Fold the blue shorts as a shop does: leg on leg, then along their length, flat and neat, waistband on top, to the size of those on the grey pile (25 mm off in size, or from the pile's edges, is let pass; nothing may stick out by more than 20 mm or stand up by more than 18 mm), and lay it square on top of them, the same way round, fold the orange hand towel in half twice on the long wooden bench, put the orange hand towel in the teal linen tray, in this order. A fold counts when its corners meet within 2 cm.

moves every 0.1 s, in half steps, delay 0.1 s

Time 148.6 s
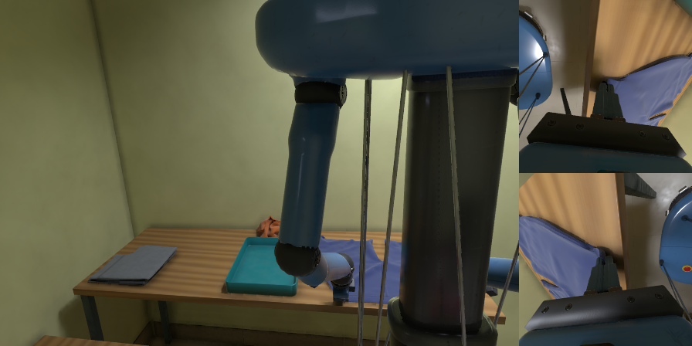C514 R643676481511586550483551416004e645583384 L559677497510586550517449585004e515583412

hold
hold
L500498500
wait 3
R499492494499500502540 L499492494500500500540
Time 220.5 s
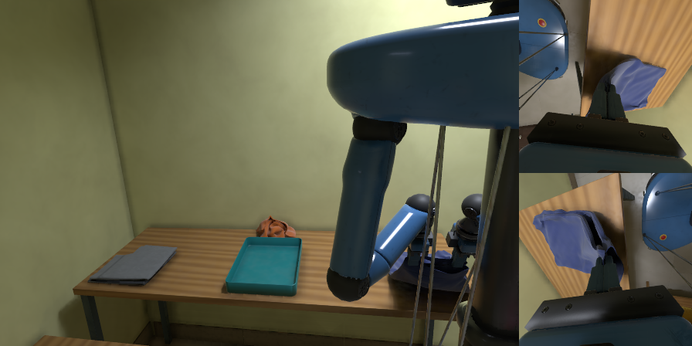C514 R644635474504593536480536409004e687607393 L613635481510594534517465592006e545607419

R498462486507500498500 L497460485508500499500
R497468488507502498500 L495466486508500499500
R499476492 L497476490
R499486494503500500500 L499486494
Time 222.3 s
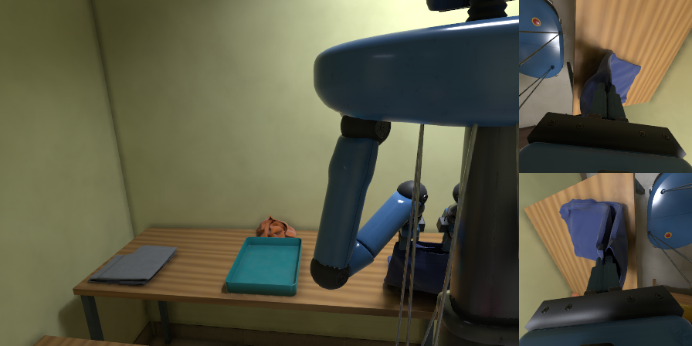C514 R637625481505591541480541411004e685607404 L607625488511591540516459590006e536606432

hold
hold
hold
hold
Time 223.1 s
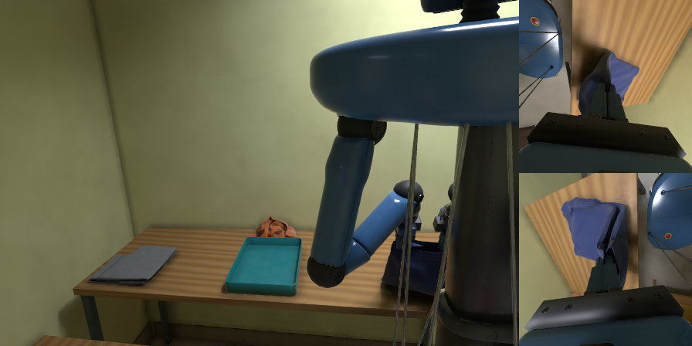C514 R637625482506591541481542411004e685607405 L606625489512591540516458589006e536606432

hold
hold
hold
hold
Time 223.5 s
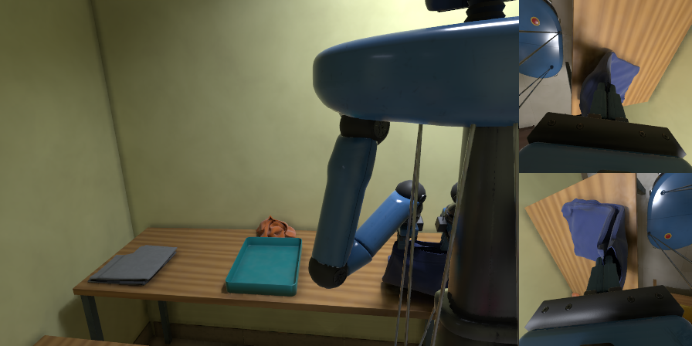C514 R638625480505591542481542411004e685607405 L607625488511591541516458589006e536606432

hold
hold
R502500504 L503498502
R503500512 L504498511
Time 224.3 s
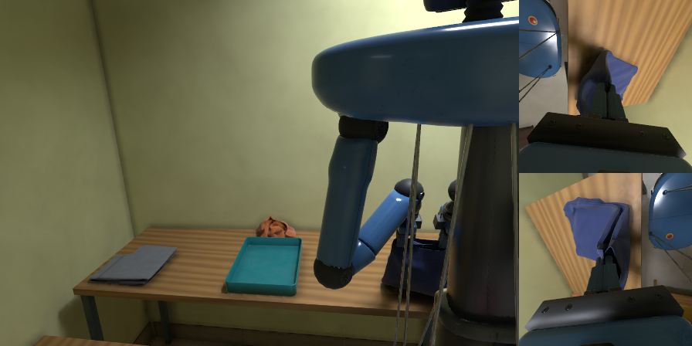C514 R639625486505591541481541411004e680608406 L608625493511591540516459590006e541607433

R515498552 L511498547
R515498550500498500500 L511498547499498502500
R512500550500498500500 L511500547498498503500
R512500553497498500500 L511500547496498502500
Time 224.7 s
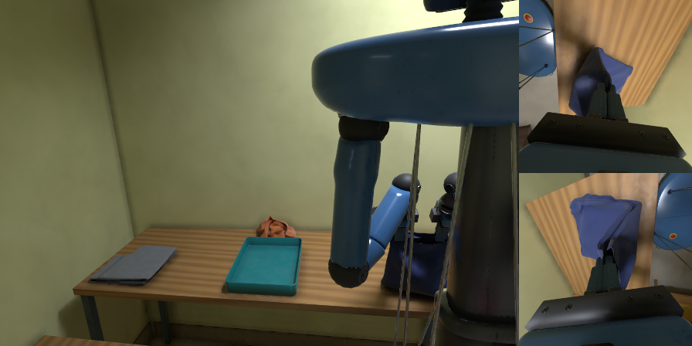C514 R642625497504592539482539410004e673610412 L611625503510592538515461591006e551610436

R510502551494498501500 L510500549496498499500
R508506552494498501500 L507500549494498501500
R507510549493498499500 L506508548493500502500
R509512547492498501500 L504516547493500502500
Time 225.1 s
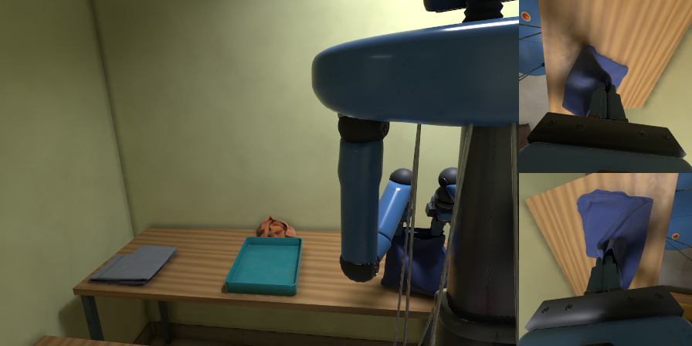C514 R644626509502593536484536408004e667611423 L613625514509593534514465593006e560611444

R507518546492500501500 L504520544493498502500
R508524545493500499500 L505522542492498501500
R508526542493498499500 L505526542492500501500
R506526541493498502500 L505526542494500501500
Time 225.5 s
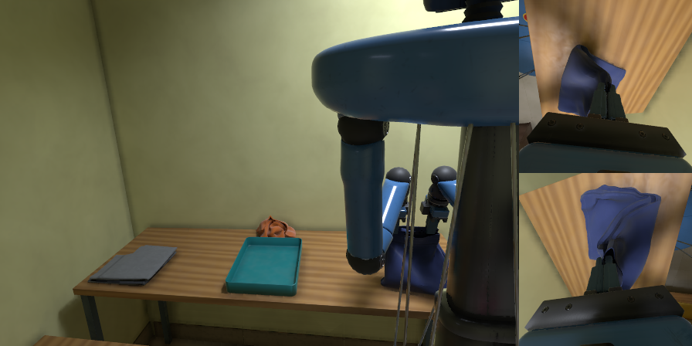C514 R646630519502596529484529406004e664610433 L614630524507596528514471595006e566610451

R506528541493500502500 L504528541494500501500
R506528541492500501500 L505530539492498501500
R506528541493500499500 L505528539492498501500
R505530542493500499500 L503528538493500502500
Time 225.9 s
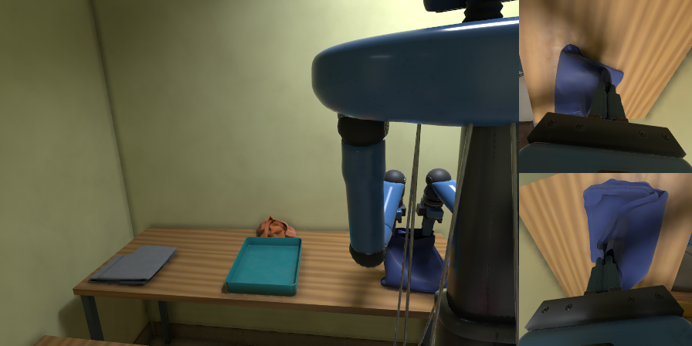C514 R647636528500597523485523404004e663609442 L616636533507597522514477596006e570609458

R505530542493498499500 L503528538493500502500
R506530541494498501500 L506528541493500502500
R506530541494500501500 L505528542494500501500
R506530541493500499500 L505530539494500501500
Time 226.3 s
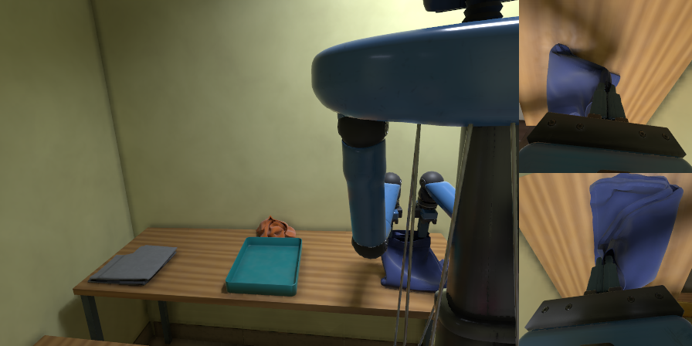C514 R648643538499598518486518403004e662606451 L617643542505598516514483598006e574607466

R506532541493500499500 L504532537493500502500
R506534538493500502500 L504532537494500501500
R507534536493500502500 L504532537493500499500
R507536536494500501500 L506534535494500501500
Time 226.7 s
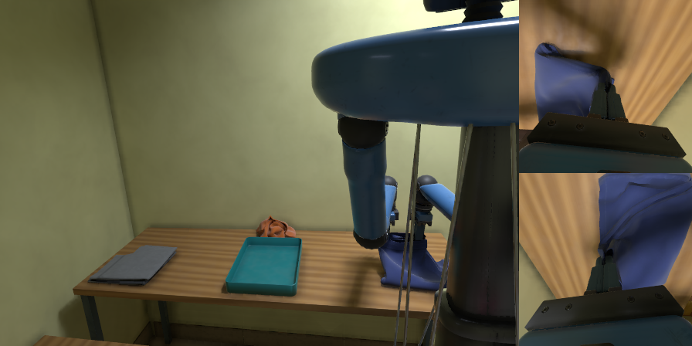C514 R649651546498599512485512402004e661602461 L618650551505599511514488598006e577604474

R506536538496500499500 L506538535494500501500
R506536538496500499500 L504540534494500501500
R506538535 L504540534
R504540534497500500500 L504540534499500502500
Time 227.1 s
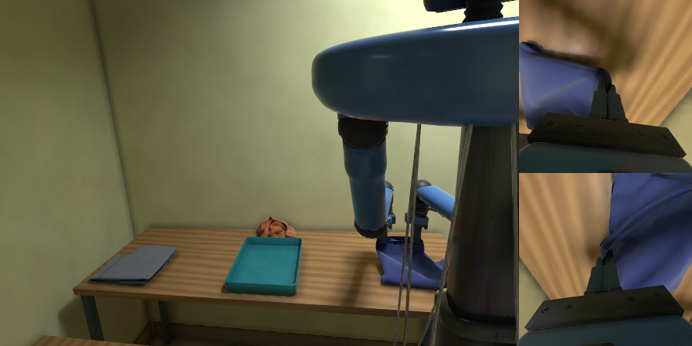C514 R650658554497600508485508401004e661597471 L619657557505600506514493599006e580600483

R504540534 L504538534499500502500
R504540534498500499500 L505536532499500502500
R502538530 L503536528
R503532525500500500500 L504532524500500500500
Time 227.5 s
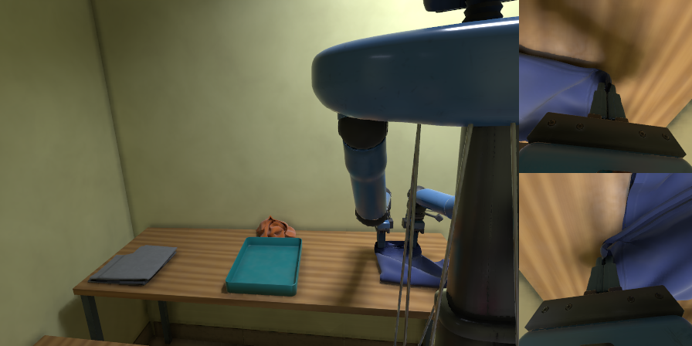C514 R651668562497600505486505401004e661589482 L620667566504600504514495599006e584594493

R503522515 L502522517498500499500
R501510508500500500500 L499512507
R500504503 L499506502
hold
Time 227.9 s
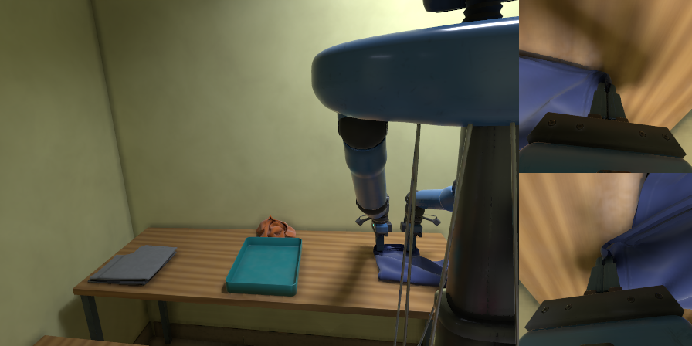C514 R652674566497600505485504401004e660580492 L621673570504600503514497599006e586588499

hold
hold
R501496496 L500496497
R499490492 L499490492502500501500
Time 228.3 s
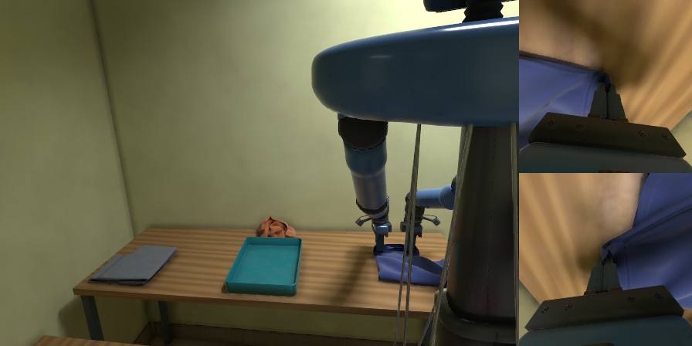C514 R652673566497600505486504401004e660579492 L620673570504600503514496599006e586588499

R498482480503502500500 L500482484504502501500
R497472472 L499472476
R497464465504502498500 L498464470506502499500
R498460463504504498500 L498460468506504499500
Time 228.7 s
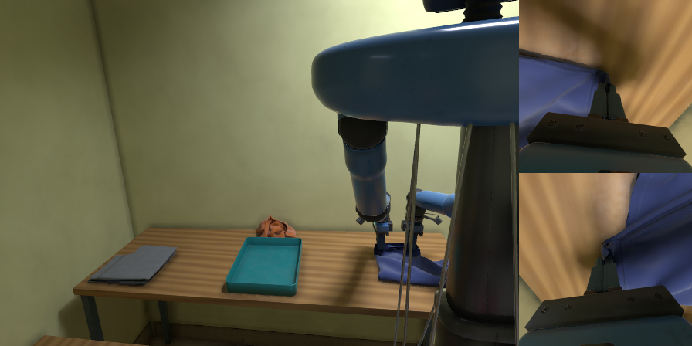C514 R652671564497600506485506401004e661589482 L620670568504600505515494599006e584593493

R497462462506504499500 L497462465506504499500
R496462463506504499500 L498462468506502499500
R495460461504504498500 L496462466504502498500
R495460461504504498500 L495460468506504499500
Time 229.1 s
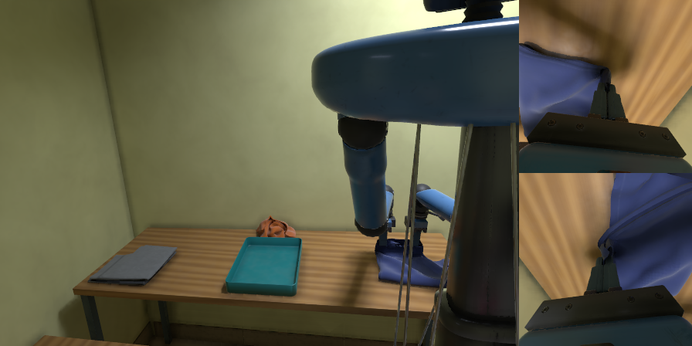C514 R651662556498599511482510402004e661598469 L620661560505599510517490598006e580600482

R494460462506502499500 L495460468506502499500
R494460462506502499500 L495460468506502499500
R497460465507502498500 L494460465508500499500
R499460466507500498500 L496460463508500499500
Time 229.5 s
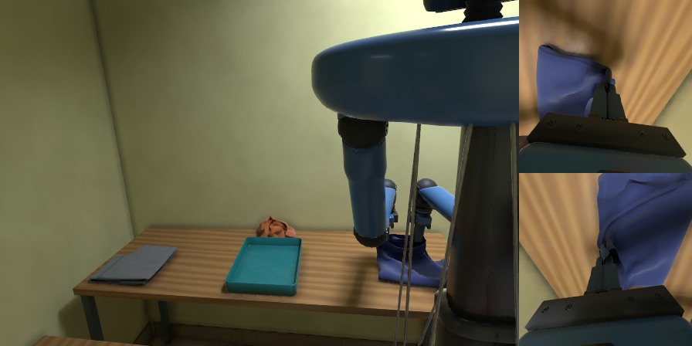C514 R650652546499599516480515403004e662603459 L619651552506599515519484597006e577604474

R497460465507500498500 L496458463507500498500
R496462463508500496500 L496456466508500499500
R496462463510500497500 L496458466508500499500
R496462463508502499500 L496460466508500499500
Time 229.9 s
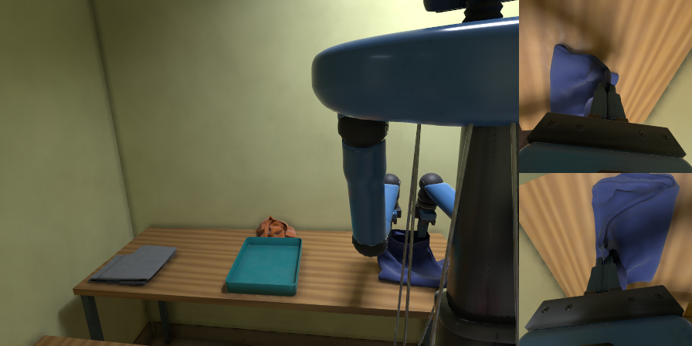C514 R649643539501598522480522404004e662607450 L618642544508597521519477596006e574607466

R495462461507502498500 L496460463508500499500
R494464462508500496500 L495462461508500499500
R492466461510500497500 L492464461508500499500
R494466459508500499500 L492466461508500499500
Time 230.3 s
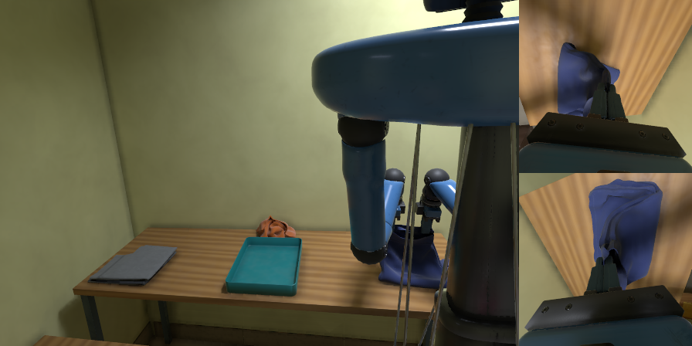C514 R648636531502596528480528406004e663609441 L617634537509596527518472594006e571609459

R495466458508500499500 L494466459510498497500
R495468458510500497500 L495466458510498497500
R494468459510500497500 L493466457508500499500
R492470458510502497500 L493468457508500499500
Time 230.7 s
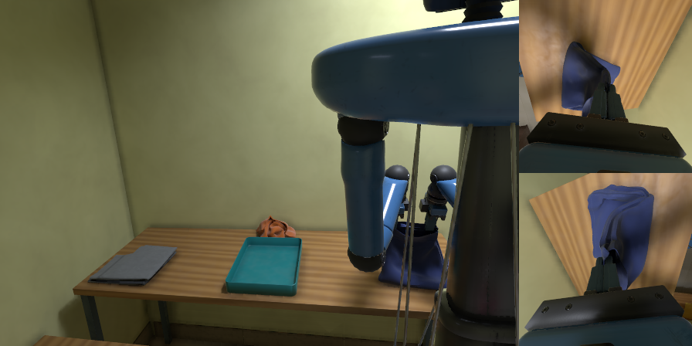C514 R646627521503593536481535409004e664610433 L616626527510593535517464592006e567610452

R493472457510502497500 L493472457510500497500
R493474457510500497500 L491474457510500497500
R492474455510500497500 L492472455508500499500
R492474455510500497500 L495472455508500499500
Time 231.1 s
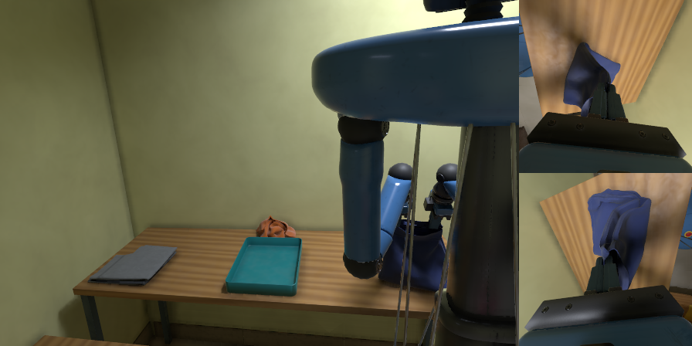C514 R645622513505591542480542411004e666611424 L614620519511591541516458589006e561611445

R494476459507500498500 L495474458508500499500
R494480465506500499500 L496480463508500499500
R496488476506500499500 L496488476506500499500
R498494486 L495492486
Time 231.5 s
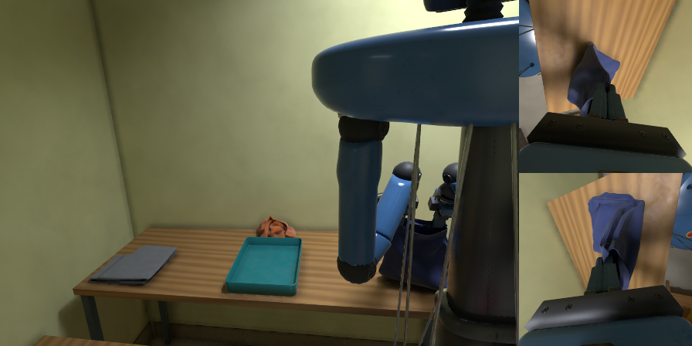C514 R643616503506588548481548414004e670610417 L613614508512587547516451586006e556610441

R499498494 L498496493
hold
hold
hold
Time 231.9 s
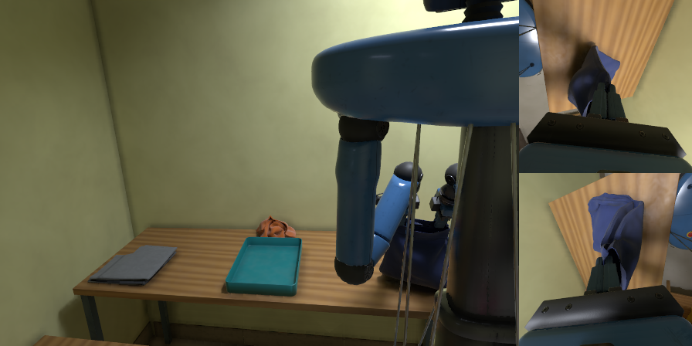C514 R643615501507587549481549415004e671610415 L612613507512587548516451586006e554610440

hold
hold
hold
R497500500
hold
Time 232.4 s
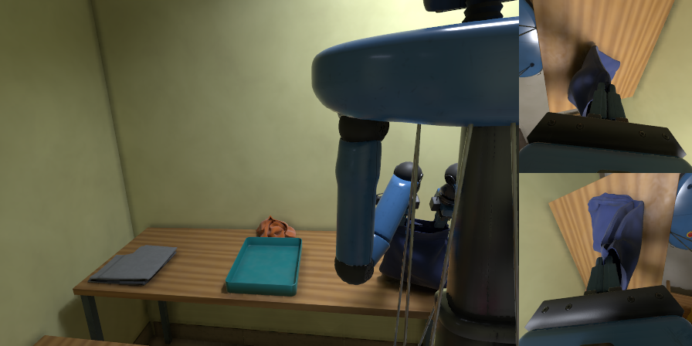C514 R643615501507587549481549415004e671610415 L612613507512587548516451586006e554610440

R500498500
hold
hold
hold
hold
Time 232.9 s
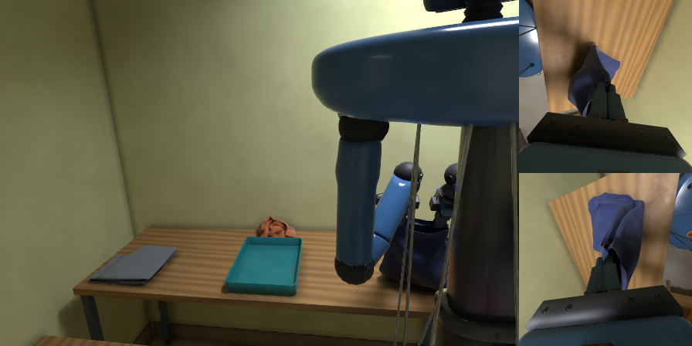C514 R643615501507587549481549415004e671610416 L612613507512587548516451586006e554610440

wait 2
B497500500
B486500500
L500498497503500500500 B470501500
B458501500
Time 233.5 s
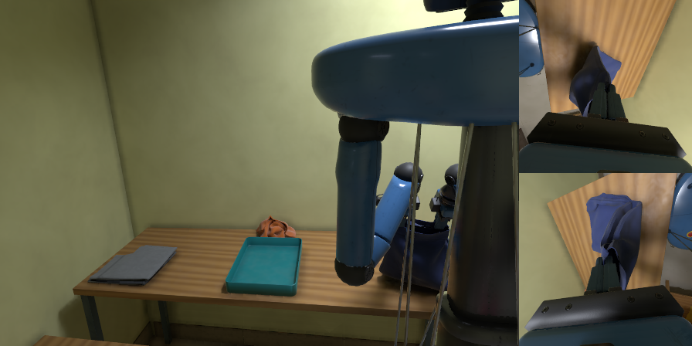C514 R642615500506587548481549415004e671610413 L612614505512587547516451586006e554610438

B454500499
B458500499
B470500500
hold
